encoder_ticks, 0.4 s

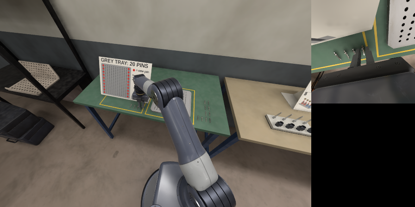R joints -41 63 49 6 75 36, 489 404 20, -15 0 -99, 5 -100 -1, 16. Torso joints 493. Base. Camera 16 174 664, 62 16 -77, 25 -97 0
1581,2761,2602,2116,2901,2463,16,493,0,0,2048

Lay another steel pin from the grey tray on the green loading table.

1605,2637,2772,2081,2744,2323,16,493,0,0,2048
